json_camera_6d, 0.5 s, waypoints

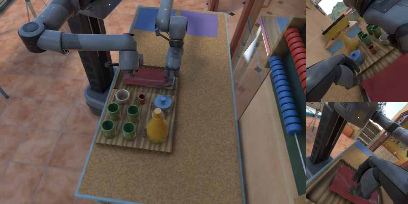R -90 -150 1019, 1 48 88, 15 -87 48, 13, tips 17 19 124, 24 48 120, 6 49 120, -13 40 67. L 76 -124 998, -1 58 81, 13 -81 58, 13, tips 23 -43 122, 26 -73 124, 6 -73 124, -13 -40 67. Base. Camera 836, 0 -59 -81
{"right": {"position": [-0.090, -0.150, 1.019], "rotation": [-0.989, -0.124, 0.077, 0.146, -0.867, 0.476], "gripper": 0.013, "thumb": [0.017, 0.019, 0.124], "index": [0.024, 0.048, 0.120], "middle": [0.006, 0.049, 0.120], "ring": [-0.013, 0.040, 0.067]}, "left": {"position": [0.076, -0.124, 0.998], "rotation": [-0.991, -0.109, 0.071, 0.130, -0.807, 0.575], "gripper": 0.013, "thumb": [0.023, -0.043, 0.122], "index": [0.026, -0.073, 0.124], "middle": [0.006, -0.073, 0.124], "ring": [-0.013, -0.040, 0.067]}, "base": [0.000, 0.000, 0.000]}

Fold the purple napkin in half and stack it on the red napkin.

{"right": {"position": [-0.083, -0.160, 1.011], "rotation": [-0.989, -0.124, 0.076, 0.145, -0.861, 0.487], "gripper": 0.013, "thumb": [0.018, 0.019, 0.124], "index": [0.024, 0.048, 0.120], "middle": [0.006, 0.049, 0.120], "ring": [-0.013, 0.040, 0.067]}, "left": {"position": [0.081, -0.136, 0.990], "rotation": [-0.991, -0.111, 0.070, 0.131, -0.808, 0.574], "gripper": 0.013, "thumb": [0.023, -0.044, 0.122], "index": [0.025, -0.072, 0.124], "middle": [0.006, -0.073, 0.125], "ring": [-0.013, -0.040, 0.067]}, "base": [0.000, 0.000, 0.000]}
